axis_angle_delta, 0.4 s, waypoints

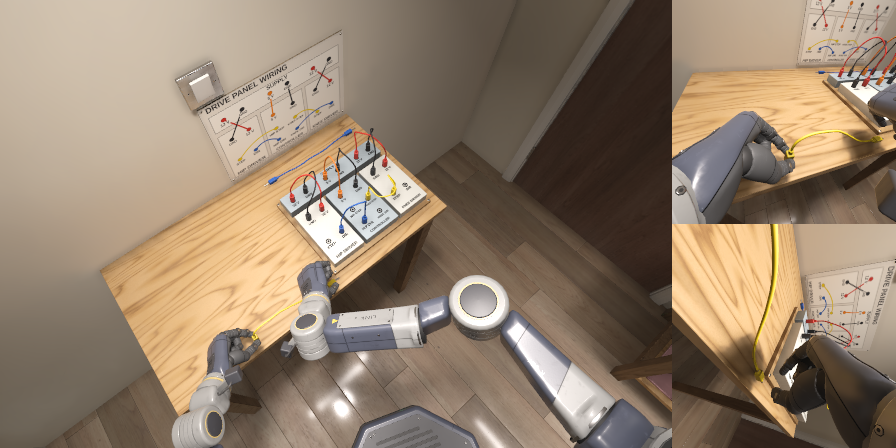R 578 85 54, 22 -61 -77, 94 34 0, 10, tips 15 29 125, 15 65 126, 7 43 74, -10 40 66, -22 39 60. L 502 295 51, 22 -62 -75, -94 -34 0, 0, tips 15 -36 125, 16 -59 126, 6 -44 63, -10 -43 56, -22 -41 52. Base. Camera 272 141 957, 44 -12 -89, -32 -95 -3

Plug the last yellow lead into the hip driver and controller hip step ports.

right position: 0.3 0.5 -3.0; rotation: -0.22 -0.07 0.97 3.1; thumb: 0.0 0.0 0.0; index: 0.0 0.0 0.0; middle: 0.0 0.0 0.0; ring: 0.0 0.0 0.0; little: 0.0 0.0 0.0
left position: 0.0 0.0 0.0; gripper: 0.0; thumb: 0.1 -0.8 -0.2; index: 0.1 0.8 -0.2; middle: 0.0 0.0 0.0; ring: 0.0 0.0 -0.1; little: 0.1 0.0 0.0
base: 0.0 0.0 0.0
